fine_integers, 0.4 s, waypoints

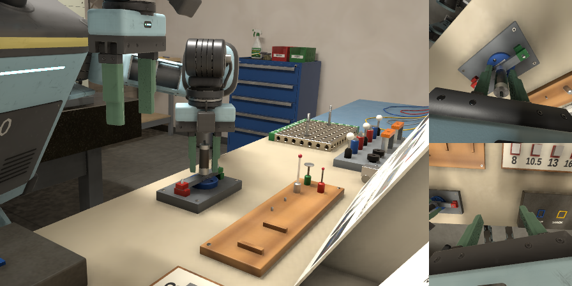R 440 -131 212, 0 0 -100, 0 -100 0, 70. L 455 123 60, 1 -1 -100, 92 39 1, 32. Camera 696 -588 310, -29 92 -26, 95 31 4
44008,-13063,21227,-31383,58,-42,6997,45477,12256,5985,17291,26090,15,3159

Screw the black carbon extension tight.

44009,-13061,21226,-31383,57,-42,6997,45500,12373,5988,12542,28688,48,3159
